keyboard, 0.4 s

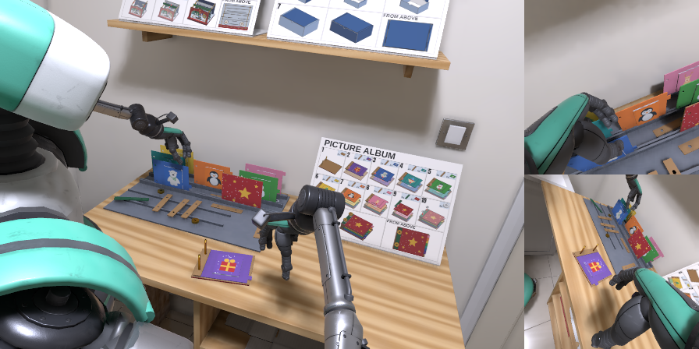R 68 512 615, 0 100 -2, -39 2 92, 86, tips 16 -4 124, 24 97 126, 6 97 125, -10 41 66, -21 39 60. L -227 532 1130, 35 94 1, -28 11 -95, 30, tips 15 -25 124, 24 -70 125, 6 -70 125, -10 -40 66, -21 -39 59. Base. Camera 679, 3 45 89, 100 -8 0

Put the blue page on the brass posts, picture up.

R> x1 L> f1 x10 thumb 0 -5 0 index 1 5 0 middle 0 5 0 ring 0 0 -1
